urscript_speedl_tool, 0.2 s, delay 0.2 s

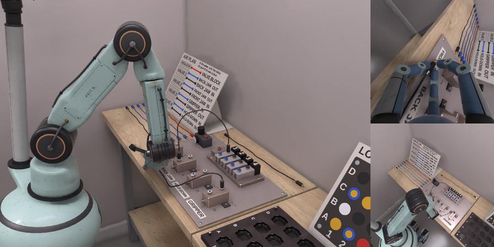R -133 737 1190, -19 63 75, 74 -41 54, 17, tips 0 -13 146, 16 10 146, -11 12 149. Camera 755, -1 44 90, 100 2 0

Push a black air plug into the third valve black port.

speedl(in_tool([0.000, 0.000, 0.000, 0.00, 0.00, 0.00]), a=5)
rq_move(217)
set_thumb([0.000, 0.041, 0.005])
set_index([0.000, 0.000, 0.000])
set_middle([0.000, 0.000, 0.000])
